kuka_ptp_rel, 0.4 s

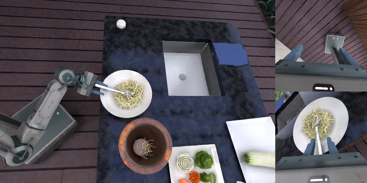R joints -11 26 124 -13 -83 -92, 463 -451 1030, 51 -53 -67, -86 -34 -39, 36. L joints -11 147 119 139 -55 19, 450 378 1363, 0 0 -100, 0 -100 0, 110. Torso joints 934. Camera 268 -760 1840, 36 20 -91, 68 -73 11

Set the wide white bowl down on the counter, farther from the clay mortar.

R: PTP_REL {A1 -7.96, A2 4.29, A3 2.21, A4 -1.01, A5 9.81, A6 21.91}
L: PTP_REL {A1 -0.08, A2 0.09, A3 -0.06, A4 0.09, A5 0.04, A6 -0.07}
